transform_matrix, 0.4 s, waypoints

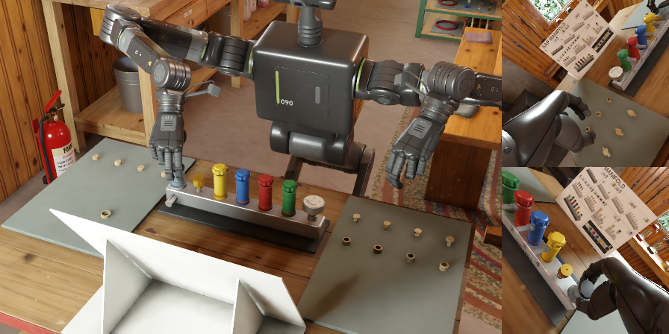R 507 -172 93, 0 0 -100, 94 34 0, 28, tips 15 26 124, 23 69 125, 5 69 125, -11 42 56, -22 42 51. L 440 336 163, 0 0 -100, -93 38 0, 29, tips 15 -25 124, 23 -68 125, 6 -69 125, -10 -40 66, -22 -39 60. Base. Camera 1540 442 896, -77 -32 -56, -38 92 0
right matrix: -0.340 0.941 0.002 0.507 0.941 0.340 0.001 -0.172 0.000 0.002 -1.000 0.093; gripper: 0.028; thumb: 0.015 0.026 0.124; index: 0.023 0.069 0.125; middle: 0.005 0.069 0.125; ring: -0.011 0.042 0.056; little: -0.022 0.042 0.051
left matrix: -0.379 -0.925 0.000 0.440 -0.925 0.379 0.000 0.336 0.000 0.000 -1.000 0.163; gripper: 0.029; thumb: 0.015 -0.025 0.124; index: 0.023 -0.068 0.125; middle: 0.006 -0.069 0.125; ring: -0.010 -0.040 0.066; little: -0.022 -0.039 0.060
base: 0.000 0.000 0.000

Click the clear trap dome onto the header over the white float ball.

right matrix: -0.338 0.941 -0.002 0.507 0.941 0.338 -0.004 -0.172 -0.003 -0.003 -1.000 0.087; gripper: 0.014; thumb: 0.017 0.048 0.117; index: 0.022 0.057 0.122; middle: 0.005 0.058 0.121; ring: -0.010 0.042 0.056; little: -0.021 0.041 0.051
left matrix: -0.381 -0.925 0.000 0.440 -0.925 0.381 0.006 0.336 -0.006 0.002 -1.000 0.163; gripper: 0.028; middle: 0.006 -0.068 0.125; ring: -0.010 -0.041 0.066; little: -0.021 -0.039 0.060
base: 0.000 0.001 0.000
